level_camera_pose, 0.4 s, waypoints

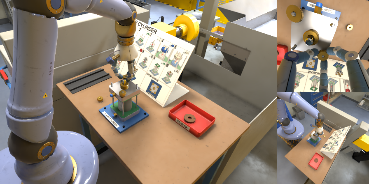R -37 480 685, 0 100 0, -43 0 90, 24, tips 0 -20 145, 19 8 146, -15 12 146. Base. Camera 646, 2 64 77, 100 -3 0
R491620421500600500457500590024t500500500i500500500m500500500 B500500500

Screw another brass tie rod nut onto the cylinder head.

R491620421500600500457500590027t500498499i501501499m498501499
